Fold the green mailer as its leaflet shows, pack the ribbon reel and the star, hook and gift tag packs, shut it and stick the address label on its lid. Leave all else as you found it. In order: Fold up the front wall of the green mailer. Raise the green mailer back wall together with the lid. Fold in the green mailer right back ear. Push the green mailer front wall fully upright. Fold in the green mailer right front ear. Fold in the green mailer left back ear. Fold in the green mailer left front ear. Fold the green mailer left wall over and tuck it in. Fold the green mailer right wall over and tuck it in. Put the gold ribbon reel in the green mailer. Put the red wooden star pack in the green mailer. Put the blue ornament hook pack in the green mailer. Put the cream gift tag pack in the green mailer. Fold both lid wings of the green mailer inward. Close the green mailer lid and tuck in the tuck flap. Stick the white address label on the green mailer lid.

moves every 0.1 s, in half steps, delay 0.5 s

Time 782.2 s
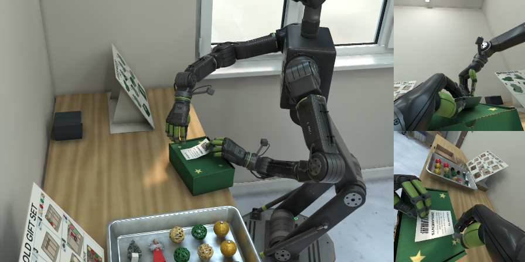C530 R496711604506600495471496404006t515536625i521557625m504558625r487558622l472560610e536661696 L520714598414529542542587526000t515460623i523449624m506450624r490457556l478458551e607686529

R517500485 L502498499500498500500
R515500486
R515502486 L503498501
R515504486
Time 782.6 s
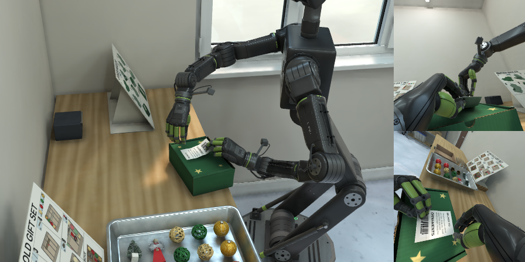C530 R496711604506600495471496404006t515536625i521557625m504558625r487558622l472560610e536661696 L520714598414529542542587526000t515460623i523449624m505450624r490457556l478458551e607686529

R515506486
R513508487 L502498499
R511510490
R509512491
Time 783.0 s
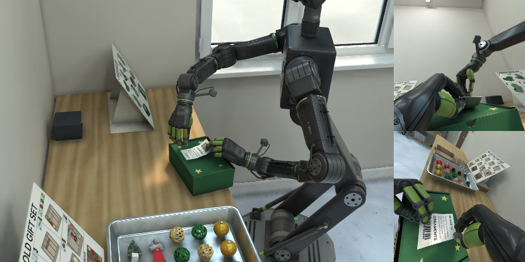C530 R498712601506600495471496404006t515536625i521557625m504558625r487558622l472560610e536661694 L520715598414529541542587527000t515460623i523449624m505450624r490457556l478458551e607686529

R508516494 L503498501
R507516496 L504498500
R504510498
L503498501
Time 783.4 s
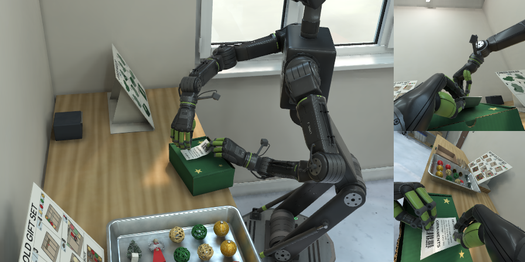C530 R501713597506600495471496404006t515536625i521557625m504558625r487558622l472560610e536662692 L520715597414529541542587527000t515460623i523449624m505450624r490457556l478458551e607686529

hold
hold
hold
R504502503
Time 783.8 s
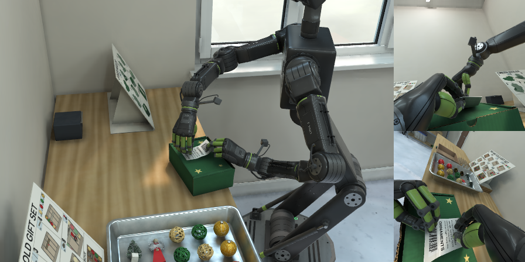C530 R502717596506600495471497404006t515536625i521557625m504558625r487558622l472560610e537664690 L521715597414529541542587526000t515460623i523449624m505450624r490457556l478458551e607686529

R503508501 Lt499488496
R503512501
R504514503
R504516503
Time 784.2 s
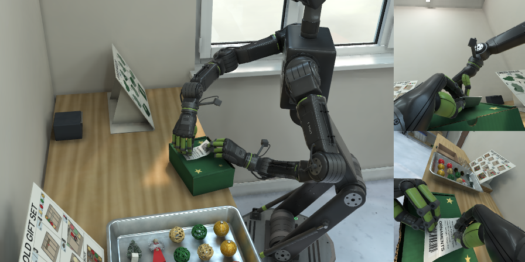C530 R502718595506600495471496404006t515536625i521557625m504558625r487558622l472560610e537665690 L521715597414529541542587527000t515460623i523449624m505450624r490457556l478458551e607686529

hold
hold
R501518502m500501501
hold
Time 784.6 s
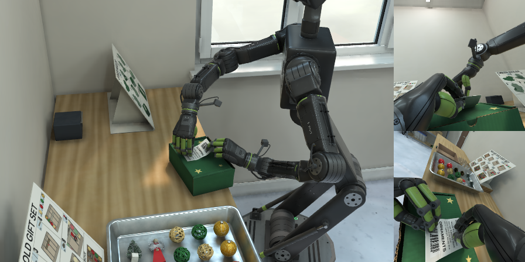C530 R502718595506600494471496404006t515536625i521557625m504557625r487558622l472560610e538665689 L521715597414529541542587526000t515460623i523449624m505450624r490457556l478458551e607686529

R502516504
hold
hold
Rt500500499
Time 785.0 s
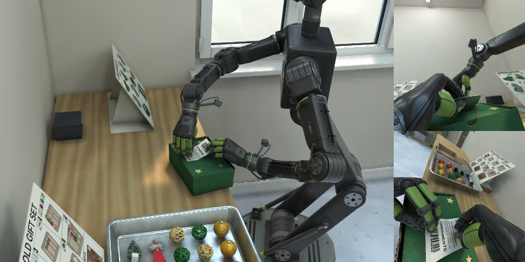C530 R502718595505600494471496404006t515536625i521557625m504557625r487558622l472560610e538665689 L521715597414529541542587527000t514460623i523449624m505450624r490457556l478458551e607686529

Rm499502502
hold
R502518504m499503502
R503518505502500499500t501504499i500498499m500501501
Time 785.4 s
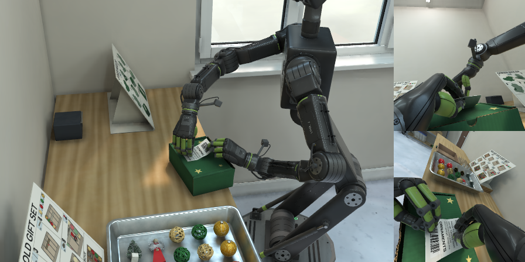C530 R502718595505600494471496404006t515536625i521557625m504557625r487558622l472560610e538665689 L521715597414529541542587527000t514460623i523449624m505450624r490457556l478458551e607686529

Rt502511497i500495498m500499500
Rt502517495i500491497m501497499
Rt503520493i500491497m501496499
Rt502513494
R502512508t500492503i500505502m500505503
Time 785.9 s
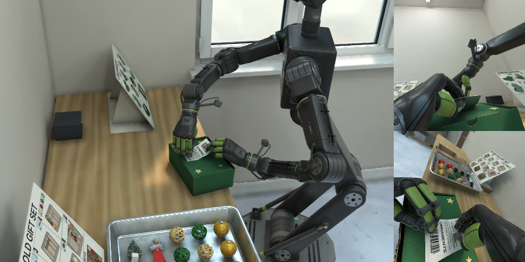C530 R502718595505600494471496404007t514535624i521557625m504556624r487558622l472560610e538665689 L521715597414529541542587526000t514460623i523449624m505450624r490457556l478458551e607686529

Ri500506502m499506503
Rm499507504
Rt500493502i500507502m499507504 Lt500491497i500505498m500505497
Rt500492502m499507504 L499498503496500497500t500497499i500502499m500502499
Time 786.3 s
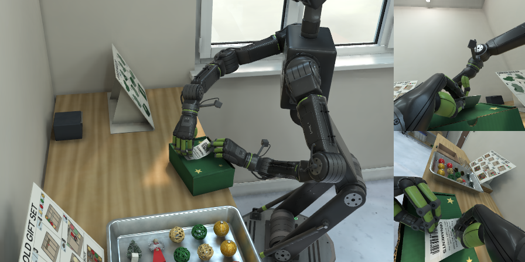C530 R502719594505600494472496404000t515544622i521553624m504553623r487557621l472560610e538666689 L521715597414529541542587527000t514460623i523449624m505450624r490457556l478458551e607686529

R501516506t500491502i500506502m499508504 L499496503495500494500t500501500i500499500m500499500
Rt500491503i500506502 L497494504492500488500t500503500i499496500m500497500
R500518504t500490503i500506502m500509505 L495494503489500483500t500505500i500495500m500495500
R500518504i500506502m500510505 L495496503487500482500t501508501i500491501m500490501r500500503l501502502
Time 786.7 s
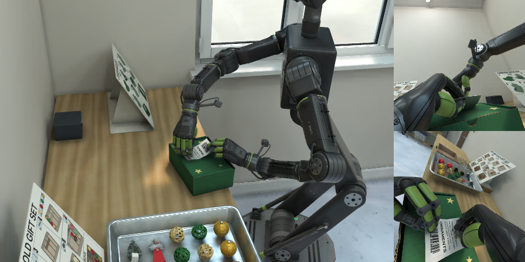C530 R502719595505600494471496404000t515542623i521554624m504554623r487558622l472560610e538666689 L521715597414529541542587527000t514460623i523449624m505450624r490457556l478458551e607686529

Rt499490503 L495496503487500484500t501509501i501493501r500501504l500501503e487478484
Rt499489503m500510505 L496494504489498483500t502509501i501495501m501494501r500502507l501502506
Rm499511505 L496494504489500483500r500501504l500501504
Rt498488502 L495496503487500484500t502505501i500499500r500499503
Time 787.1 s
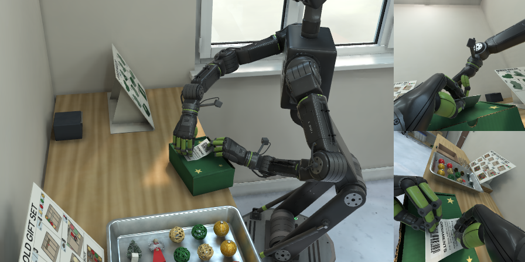C530 R503719595505600494471496404000t515540623i521556625m504554624r487558622l472560610e538666689 L521714597415535540546586523000t514462623i523448624m505449624r490457556l478458551e607684528

R501518506i501504501m499511505 L495496503487500482500m500499500r500500502l500500502
Rt498488502m499512505 L496494504488500481500t500501500
Rt498489502i501503501 L496494504489500483500t500499500
Ri500502500m500512505 L495496503487500484500t499498500r500500502l500500501
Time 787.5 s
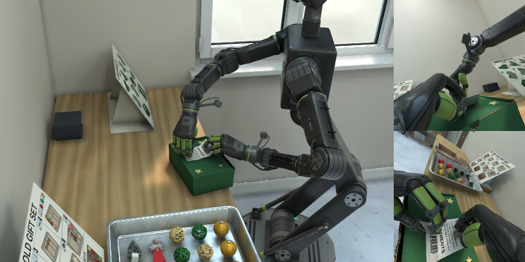C530 R502718595505600494471496404003t516539624i521558626m504555624r487558622l472560610e538666689 L520714597420547536555582517015t514469624i523440625m505440625r490458559l478459553e605679524

Ri500501500m500513505 L495496503487500484500t499497500
L495496503489500483500r500501501l501500501
L495496503489500483500t500497500
Ri500499500 L495496503491500487500
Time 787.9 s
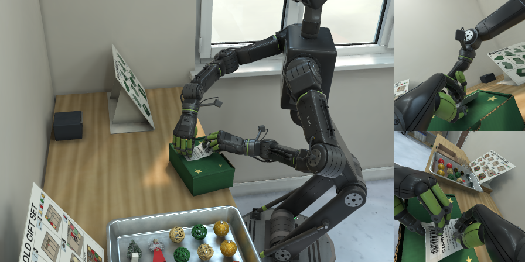C530 R502718595505600494471496404006t515536624i521559626m504556625r487558622l472560610e538666689 L520714598428562531567574509022t516475625i523438625m506438626r490459564l478461558e602675522

Rm499514505 L497498504493500490500
Ri500498499
Ri500498499
Rt497491501i500498499 Lt500499499
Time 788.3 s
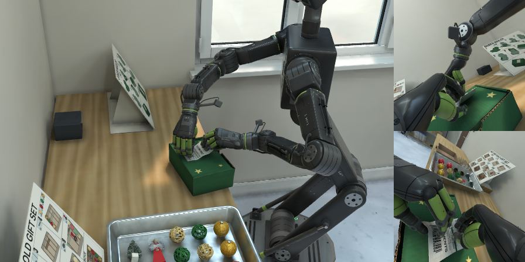C530 R502718595505600494471496404007t516536625i521560626m504556625r487558622l472560610e538666689 L519714598436573525576565503019t515472625i523438625m506438626r490459566l478461559e598671520

Ri500499500m500514505
Lt500499499
Lt500498500m500501500
L496500502t500494499i500503499m500504499r500500499l500500499
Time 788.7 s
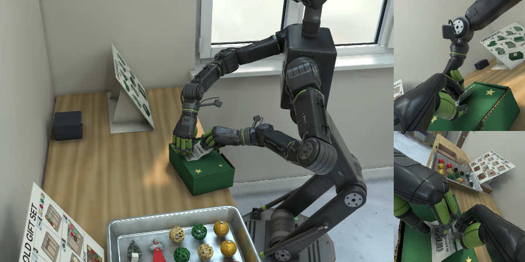C530 R502718595505600494471496404007t515536625i521559626m504557625r487558622l472560610e538666689 L519714598442579521580559500018t515471625i523438625m506438626r490460566l479461559e595670520

L496500500t500493498m500504498r500500497l500500497
Rt497493502 L496500500499500498500t501493498i500504499
Rt498494502m499514505 Lt501494499i499505499m500502499r500500497
Lt501494499i499506498r500500497l501499498
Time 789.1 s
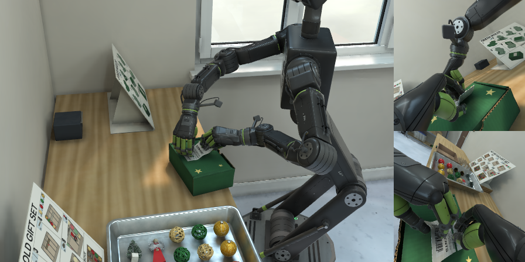C530 R502718595505600494471496404008t515535624i521557625m504557625r487558622l472560610e538666689 L519714598442579521580560500017t515470624i523438625m506438626r490460566l479461559e595670520

Rt498494501m499513505 L496502502t502493498i499507498m500502499l501499498
Rt498494501 Lt501497499i500503499m500501500r500500499l500500499
Rt498495501m499512505 L499500503500502500500t500502500i500498500m500499500r500500502l500501501
Rt499495501 L504498503500504500500t500506501i500494501m500496501r500500502
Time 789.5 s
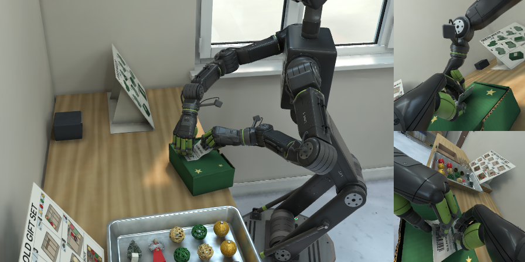C530 R502718595505600494471496404008t515534624i521557625m504557625r487558622l472560610e538666689 L519714598442579521581559500012t515467623i524438625m506442624r490460563l479460557e595670520

Rt499496501m500511505 L503498501500506500500t500507501i500493501m500494500
R501518506 L503496501501506502500t500511501i500491501m500490501r500500501l500500501
L505494502501504502500t500513501i500493500m500490501r500500502l500500502
Rt499497501 L505496502500504500500t500507501
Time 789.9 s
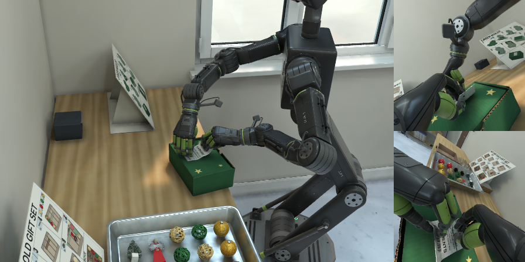C530 R502718595505600494471496404009t514535625i521557625m504559625r487558622l472560610e538666689 L518714598442579521581559500005t515463622i523442624m506443623r490460561l479460555e595670520

Rm499510505 L504498503500504500500m500496501r500500502l500500502
L504498503500506500500r500500502l500500502
L504498500
Rt500498500m499509505 L503498501500504500500
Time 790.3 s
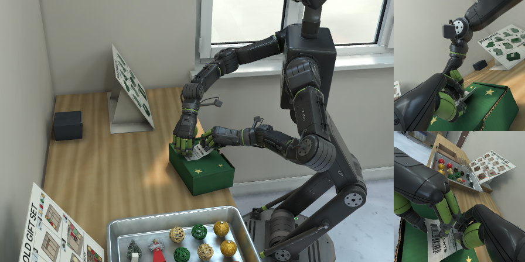C530 R502718595505600494471496404009t514535625i521557625m504559625r487558622l472560610e538666689 L519713598443578523580560497020t515470623i524434625m506437624r490460563l479461556e593667518

L504498503500504500500
Rm500509505 L504496503500506500500
Rt500499500 L504496503
Rt501500500 L503496501500504500500
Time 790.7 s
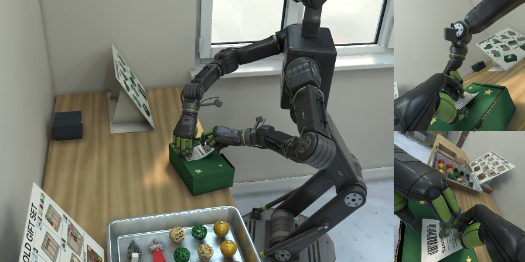C530 R502718595505600494471496404008t514535625i521557625m504559626r487558622l472560610e538666689 L520713598443578526580560494033t515477624i523430625m506429625r490460565l479461559e592663518

Rt500501500 L503496501501504502500
L504496503501506502500
Rt500502500m499510504 L504498503500506500500
L504498503500504500500
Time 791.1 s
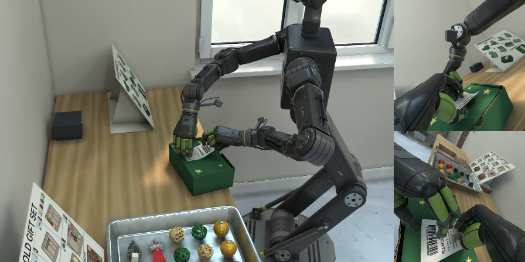C530 R502718594505600494471495404009t514534625i521557625m504558626r487558622l472560610e538666689 L521713598444578527580560492033t515477624i523430625m506429625r490460566l479461559e591659517

Rm499509504 L504496500500504500500
Rt501502499 L504496500500504500500
Rt501502499 L504496503500504500500
L504496503500504500500
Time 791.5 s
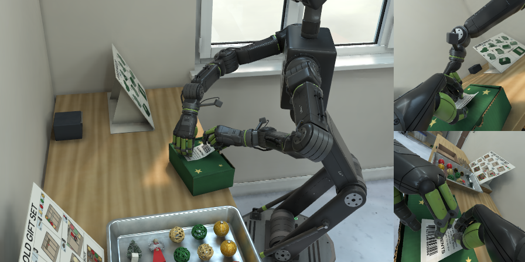C530 R502718595504600494472495404009t515534625i521557625m504558626r487558622l472560610e538666689 L522712598444577530579561489033t515477624i523430625m506429625r490460566l479461559e588656516

L504496503500506500500
L504496503500506500500
Rt500499500 L503496501501504502500
L503498501501504502500
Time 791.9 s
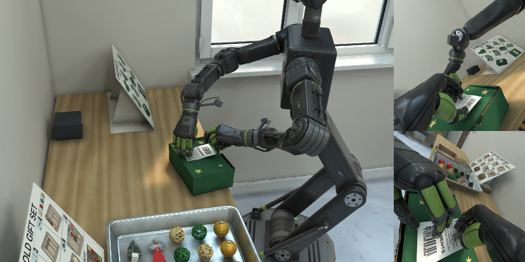C530 R502718595505600494472495404008t514535625i521557625m504559626r487558622l472560610e538666689 L523711598445577532578561487033t515477624i523430625m506429625r490460566l479461559e585651516

Rm500508505 L503498501500504500500
L504498503500504500500
L504496503500504500500
L504498503500506500500
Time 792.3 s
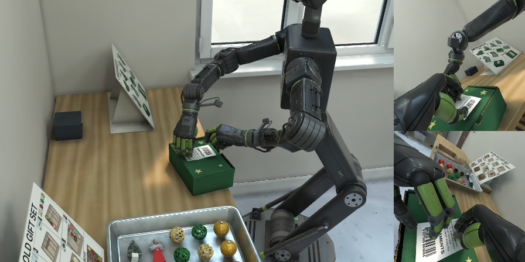C530 R502718594504600494472495404006t515537624i521557625m504558625r487558622l472560610e538666689 L524711598446577534578561484033t515477624i523430625m506429625r490460566l479461559e582647516

L504498503500506500500
L504498503
hold
hold
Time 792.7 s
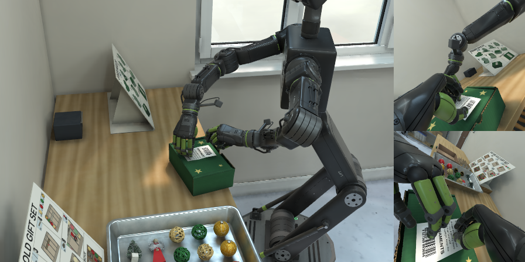C530 R502718594504600494472495404007t515536624i521557625m504558625r487558622l472560610e538666689 L525710598447577536577562482033t515477624i523430625m506429625r490460566l479461559e580644516

hold
L502498490499504498500t500489500i500511500m500512500
L503498479498508496500
L503496470496514496500t500489500i500512500m500512500
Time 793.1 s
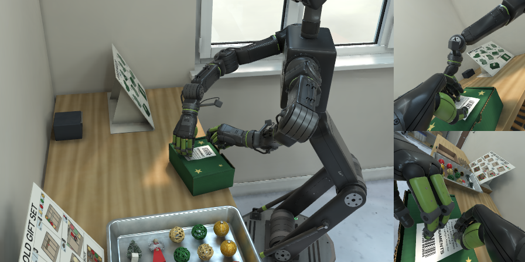C530 R502718594504600494472495404007t515536624i521557625m504557625r487558622l472560610e538666689 L526710599448577538576562479033t515477624i523430625m506429625r490460566l479461559e577641517

Rm499509504 L501496462494518492500t500497500i500505500
L497496454491520491500t500497500i500504500e447410547
L495496454491520491500t500501500i500501500
L492498457491518491500t500496498i500503499m500503498r500500499
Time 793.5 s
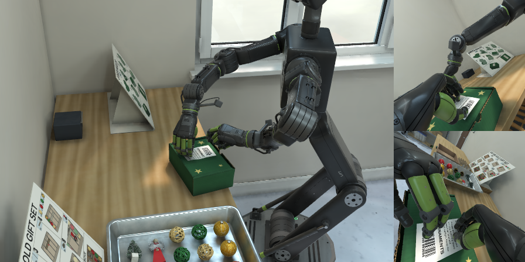C530 R502718594504600494472495404007t515536624i521557625m504557625r487558622l472560610e538666689 L526710598449577538576561478029t515475624i524431625m506431626r490460566l479461559e575638518

L488500459491514491500t500497500i500501500m500501500r500499500
L483502462491512491500t500495499i499503499m500503499r500500499e478464531
L479506463491512491500t501490497i499505498m500504498r500500497l500500497
L477510467488510490500t500502500i500499500m500499500r500500501l501500500
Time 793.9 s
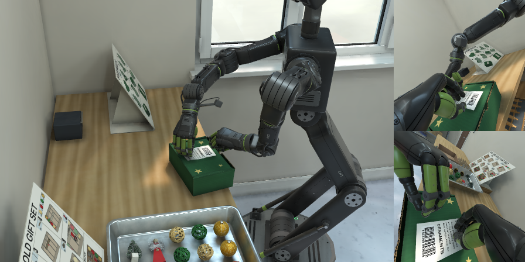C530 R502718594504600494472495404007t515536624i521557625m504557625r487558622l472560610e538666689 L527709591457580541576557468009t515466624i524442625m506443626r490460566l479461559e562619526

L475510468489510492500t500503501r500500501l500500501
Rt500501501 L477516471491510491500
Rm500508505 L480522474492508493500
L487524482494504496500t500500501e483518502
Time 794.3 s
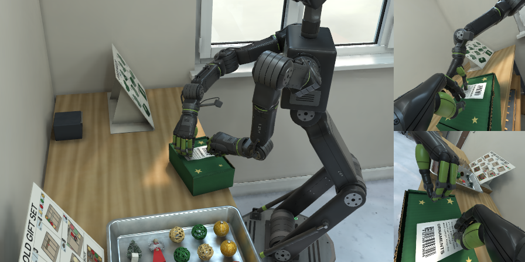C530 R502718594504600494472495404007t515536624i521557625m504558625r487558622l472560610e538666689 L524710580468586540574549454003t515462624i523445625m506445625r490460566l479461559e557609533

L493522490497502499500
L498512496
Rt499500500
L501498502
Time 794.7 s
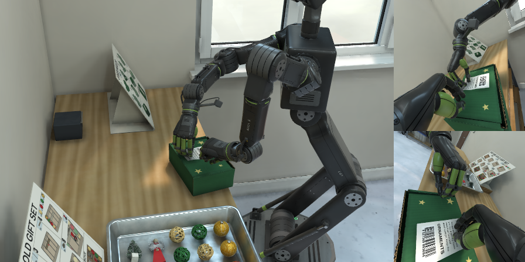C530 R502718594504600494472495404007t515536624i521557625m504558625r487558622l472560610e538666689 L520713573477591536573540445004t515463624i523444625m506444625r490460566l479461560e554606537

Rt499500499
hold
Rt499499499m499508504
Rt500499500
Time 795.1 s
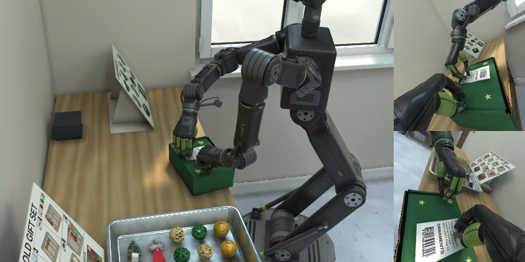C530 R502718594505600494472495404006t515537625i521557625m504558626r487558622l472560610e538665689 L518717570480592534573537442004t515463625i523444625m506444625r490460566l478461560e551610537

hold
L502496504
hold
L503498501
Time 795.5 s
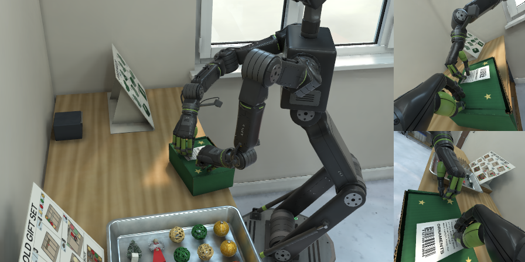C530 R502718594505600494472495404006t515537624i521557625m504557625r487558622l472560610e538665689 L518717570480592534573537442004t515463625i523444625m506444625r490460566l478461560e551610537

hold
Rm500509504 L501500502
L499502503
L499504503
L499506503
L500506504
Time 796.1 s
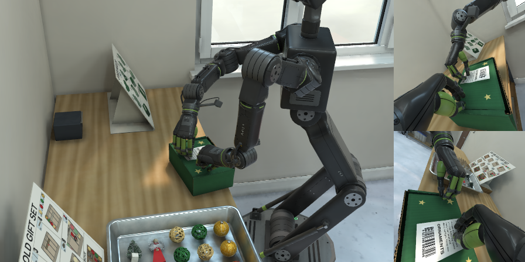C530 R502718594504600494472495404006t515536624i521557625m504557625r487558622l472560610e538666689 L518717570480592534573537442004t515463625i523444625m506444625r490460566l478461560e551609537

hold
Lt499503500
L499504503
hold
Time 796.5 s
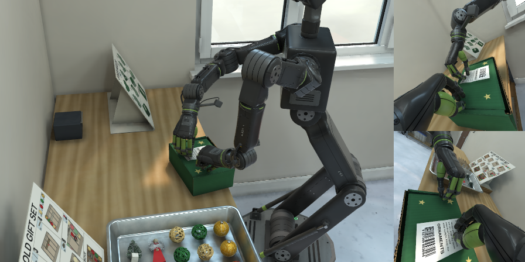C530 R502718595505600494472495404006t515537624i521557625m504558625r487558622l472560610e538666689 L518718570480592534573537442003t515462624i523444625m506444625r490460566l478461560e551610536

L499504503t499504501
L499506503
Rm499508505
R501520506t501499501 Lt499505502
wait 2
R502520508m499508504 Lt500506502
hold
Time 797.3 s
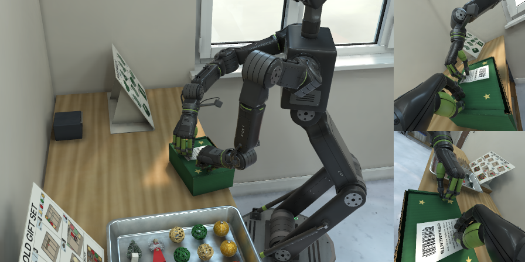C530 R502718595504600494471495404006t515537624i521557625m504558625r487558622l472560610e538666689 L518718570480592534572537442002t515461623i523444625m506444625r490460566l478461560e551611536

Lt500507502
R502518504
R504514496501500497500m500507504 L499506503t499508502
R507512487t501499500
R510510479499500498500
R512508476497500499500
R512506479496500497500m500509504 L500506500
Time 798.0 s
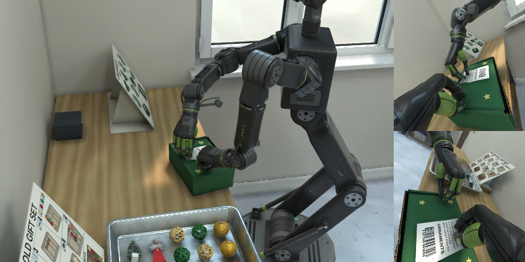C530 R503718594504600494472495404006t515537625i521557625m504558626r487558622l472560610e538666689 L518718570480592534572538442002t515461624i523444625m506444625r490460566l478461560e551610536

R510506484495498498500t501501499 Lt499508501
R506506490
R503506501496500500500
R499508512497500499500t499500500m500510503
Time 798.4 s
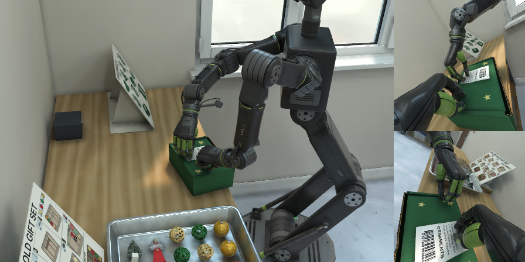C530 R503718592505600494471495404007t515535625i521557625m504556626r487558622l472560610e538666687 L518718570480592534572537442003t515462624i523444625m506444625r490460566l478461560e551610536

R494510519 Lt498507502
R492512524
R489512528 L501506502
R488514529m499502502
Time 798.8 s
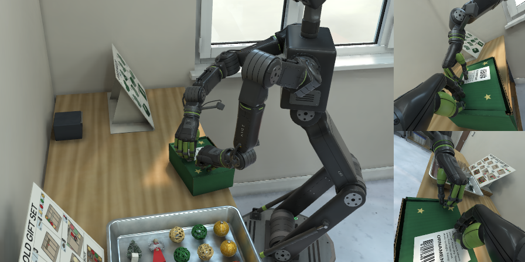C530 R504718588505599491472492404006t516536624i521557625m504556626r487558622l472560610e539666685 L517718570480592534572537442004t516463624i523444625m506444625r490460566l478461560e551610536

R488516529m499499501 Lt498508502
R488516530m499496500
R488518533m499494499 Lt498509502
R488518530m499493499
